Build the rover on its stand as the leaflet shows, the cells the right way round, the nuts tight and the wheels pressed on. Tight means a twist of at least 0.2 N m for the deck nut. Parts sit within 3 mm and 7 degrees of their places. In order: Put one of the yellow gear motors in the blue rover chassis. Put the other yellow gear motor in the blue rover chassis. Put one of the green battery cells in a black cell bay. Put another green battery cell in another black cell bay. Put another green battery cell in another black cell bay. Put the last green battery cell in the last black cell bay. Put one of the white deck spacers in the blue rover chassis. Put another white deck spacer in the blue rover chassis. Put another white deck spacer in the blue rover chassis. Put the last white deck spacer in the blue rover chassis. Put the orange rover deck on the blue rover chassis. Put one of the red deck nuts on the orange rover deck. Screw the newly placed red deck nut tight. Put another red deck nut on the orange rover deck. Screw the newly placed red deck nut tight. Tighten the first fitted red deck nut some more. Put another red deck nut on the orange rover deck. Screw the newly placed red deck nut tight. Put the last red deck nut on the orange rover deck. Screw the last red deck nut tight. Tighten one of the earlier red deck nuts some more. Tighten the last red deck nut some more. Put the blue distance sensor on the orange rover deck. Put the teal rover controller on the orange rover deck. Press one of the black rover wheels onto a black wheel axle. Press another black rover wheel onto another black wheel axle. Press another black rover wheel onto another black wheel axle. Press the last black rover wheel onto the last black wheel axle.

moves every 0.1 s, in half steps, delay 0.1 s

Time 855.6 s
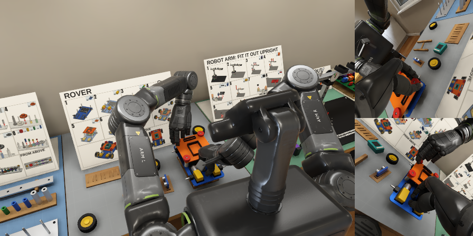C540 R524674384500600499456501590000t515536624i516557626m507543573r491540567l478539560e592603413 L497664414499600497516503599015t518469625i520440627m503438628r490458556l477458551e466607377

Rm499501501 Lt493513499i501495500m500495499
Lt496515499i501495501m500498500
Lt498506499i500499500m500501500
Lt498499500m501501500
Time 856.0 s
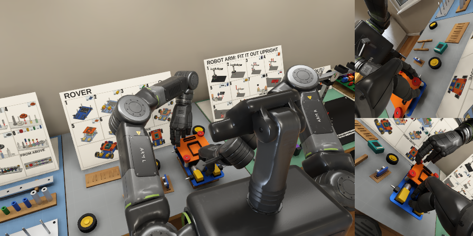C540 R524674384499600499456500590000t515536624i516557626m506544574r491540567l479539560e592603413 L498664414499600497517503599037t510485624i521433628m503433627r489457556l478458551e466607377

Lt499494500i500498500m501500499
Li500497500
Rt499496500 Lt500497500i500496500m500499499
hold
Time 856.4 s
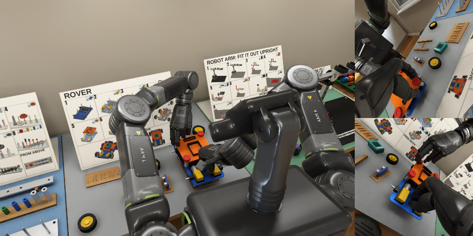C540 R524674384499600499456501590000t515536624i516557626m506544574r491540567l479539560e592603413 L498664414499600498517503599033t508481624i521432627m504433626r489457556l478458551e466607377

Li500499499m500500499
hold
Ri497504501 Li500501499
Rt500498501i497505501 L501498498i500502499
Rt500499501 L501496498500498500500
L500492500501496498500
Rt500499501i497505500 L500488500501490498500e501490498
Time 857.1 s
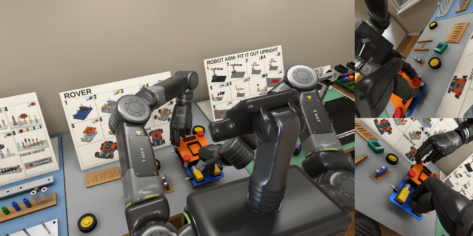C540 R523674384499600500456500590000t515535624i516557626m506544574r491540567l479539560e592603413 L498664414499600497516503599032t509480624i521432626m504433625r489457556l478458551e466607377

L501486503500486500500
L504486501500480500500
Rt500498501 L507488503500476500500
L513492505500468500500
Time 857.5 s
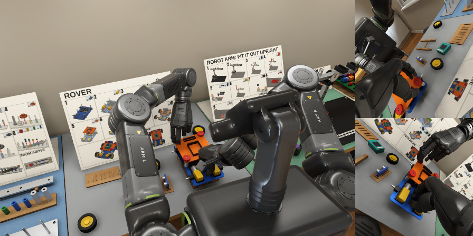C540 R524674384500600499456501590000t515537624i516559625m506544574r491540567l479539560e592603413 L498661415500600498508502600032t509480624i521432625m504433625r489457556l478458551e466605377

L519494505500462500500
Rt500497501 L523496507498460499500e500502500
Ri498502501 L523496507498460499500
L522498509500460500500
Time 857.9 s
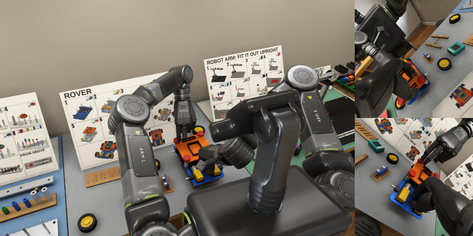C540 R524674384500600499456501590000t515537624i516559625m506544574r491540567l479539560e592603413 L502660416501600497484503599032t509480624i521432625m504433625r489457556l478458551e466606377

Rt500496501i498501501 L522498509501460498500e481518499
L521500506501460498500
L519500505501458498500e472526500
L522500504500460500500
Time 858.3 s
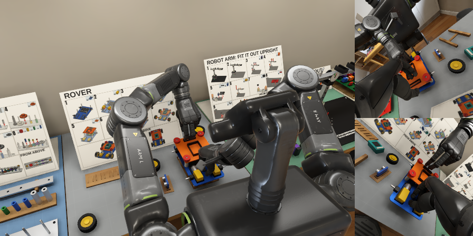C540 R524674384500600499456501590000t515536625i516557626m506544574r491540567l479539560e592603413 L506660418502600497458503591032t509480624i521432625m504433625r489457556l478458551e464609377

L523498507498460499500e474524494
L525498507498460499500e476524495
L522498509501460498500e472526496
L521498506501460498500
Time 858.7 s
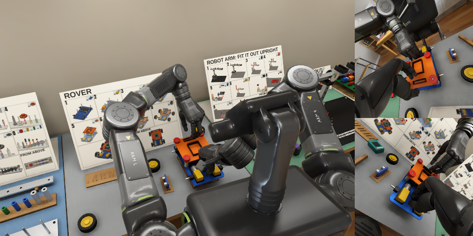C540 R524674384499600499456501590000t515536624i516557626m506544574r491540567l479539560e592603413 L511660419502600497435504576032t509480624i521432625m504433625r489457556l478458551e459613376

L521498506501460498500e471518491
Ri498503500 L523498507500460500500
L523498507500460500500
L523498507500460500500
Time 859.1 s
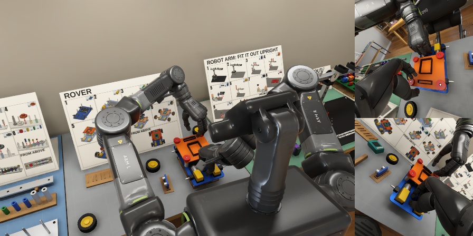C540 R524674384499600499456501590000t515536624i516557626m506544574r491540567l479539560e592603413 L515660421503600498417504555032t508480624i521432625m504433625r489457556l478458551e454616375

L521498506499458497500
L521500506499458497500
L518502505501462498500
L514504503500472500500
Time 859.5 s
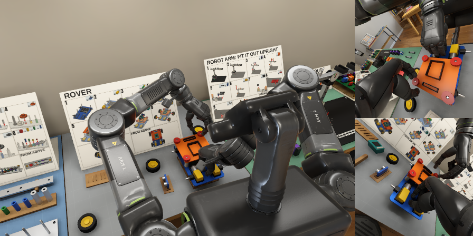C540 R524674384500600499456501590000t515537624i516558625m506544574r491540567l479539560e592603413 L520660423504600498405505530032t508480624i521432625m504433625r489457556l478458551e450615373

L510506502500486500500e497492497
L506506500500494500500
hold
Rt501496501
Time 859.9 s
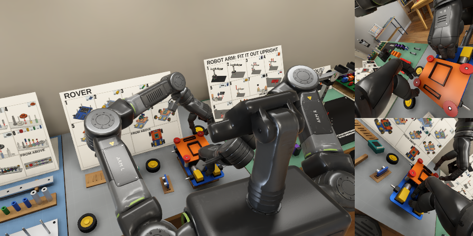C540 R524674384500600499456501590000t515537624i516558625m506544574r491540567l479539560e592603413 L522662423504600499402505517032t508480624i521432625m504433625r489457556l478458551e449614372

hold
L500498500
Ri498502501 Lt507501500
hold
Ri498502501
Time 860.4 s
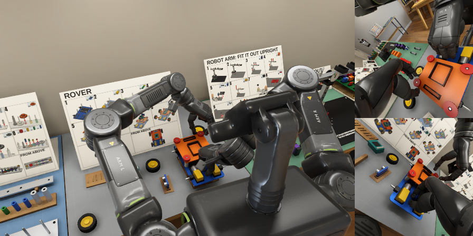C540 R524674384500600499456501590000t515536624i516557625m506544574r491540567l479539560e592603413 L522662423505600499401505517032t512480624i521432625m504433625r489457556l478458551e448614372

hold
hold
hold
Rt501498500
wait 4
Rt501499501i498504500 L501500498
L501502498
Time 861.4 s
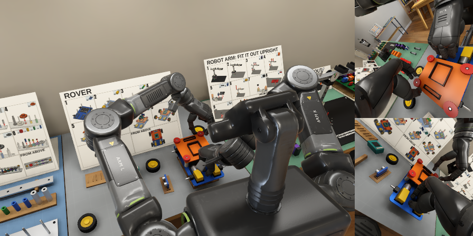C540 R524674384499600500456500590000t515535624i516556626m506544574r491540567l479539560e592603413 L522662423505600499401505517033t515481624i521432625m504433625r489457556l478458551e448614372

Rt501500501 L500504500
Ri498503501 L500506500
L501506498
L499508497
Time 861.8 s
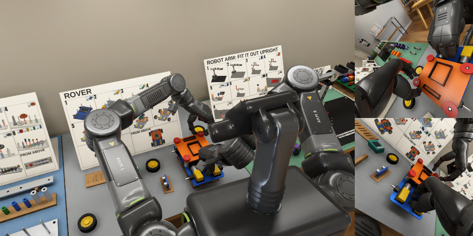C540 R524674384500600499456501590000t515537624i516558625m506544574r491540567l479539560e592603413 L522663423505600499401505517033t515481624i521432625m504433625r489457556l478458551e448615372

L499506497
L499504497
L501502498
Rt501498501
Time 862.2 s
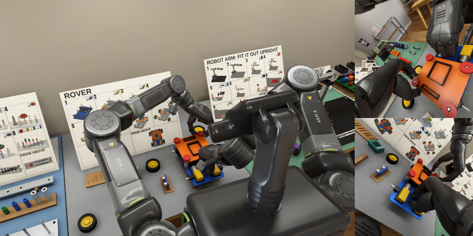C540 R524674384500600499456501590000t515537624i516558626m506544574r491540567l479539560e592603413 L522664423505600499401505517033t515481624i521432625m504433625r489457556l478458551e448615372

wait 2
Lt499490501i500505500m500506500
Ri498502500
L501498498t499489500m500506500
Rt500497500 Lt500492499i500505500m500506499
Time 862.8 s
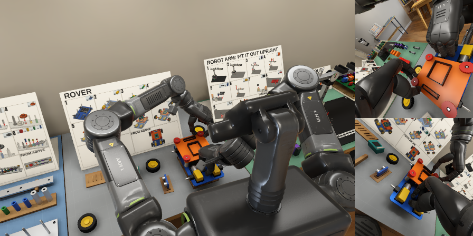C540 R524674384500600499456501590000t515537625i516558626m506544574r491540567l479539560e592603413 L522664423505600499401505517023t515474625i521436626m504436626r489457556l478458551e448616372

Lt501489499m501507499
Lt502484497m501507498
Lt502482496i500505499m501508497
Lt501480495i500506498m501510496
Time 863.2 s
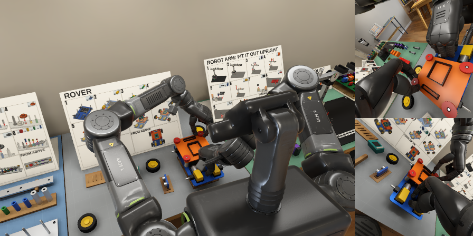C540 R524674384500600499456501590000t515536624i516558625m506544574r491540567l479539560e592603413 L522664423505600499401505517017t515470626i521438626m504437627r489457556l478458551e448615372

Lt500481495i500508497
Lt499481495i499509497
hold
Ri498502501
hold
L500500500500518500500
L500500500500550500500
